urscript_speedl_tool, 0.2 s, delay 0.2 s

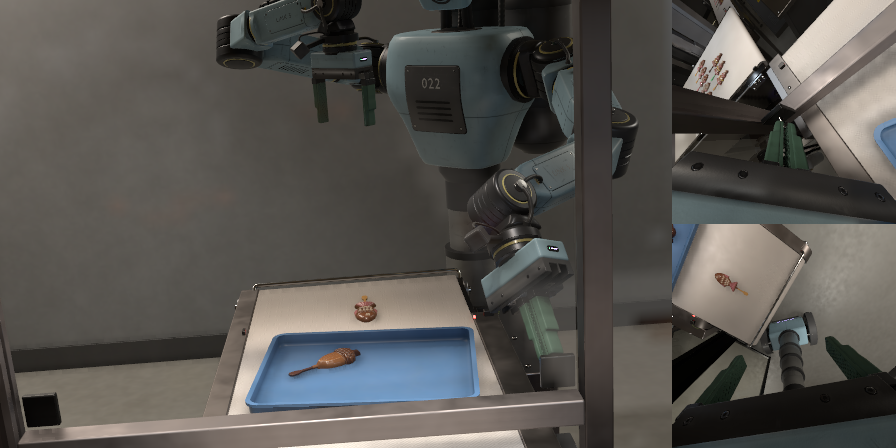R -3 245 1679, 0 100 0, -71 0 71, 110. L 218 446 1020, 12 71 -70, -54 64 55, 4. Camera 547, -2 26 97, 100 8 0

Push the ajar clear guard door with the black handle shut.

speedl(in_tool([0.000, 0.000, 0.000, 0.00, 0.00, 0.00]), a=5) # right
rq_move(0) # right
speedl(in_tool([-0.062, 0.062, -0.150, 0.00, 0.00, 0.00]), a=5) # left
rq_move(153) # left
